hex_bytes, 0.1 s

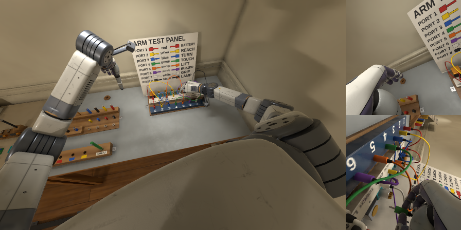R 105 632 650, -13 52 85, -99 -3 -14, 1, tips 18 35 106, 19 57 108, 7 45 63, -10 42 56, -22 42 51. L -255 384 445, 0 100 0, 46 0 -89, 96, tips 15 12 123, 21 -106 124, 4 -106 125, -13 -107 122, -28 -104 102. Base. Camera 740, 0 84 54, 100 0 0

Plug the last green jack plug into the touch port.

800800800800800800FFF800800800800800800800800800800800800800800800800800800800800800000800800800800800800800800800800800800800800800800800800
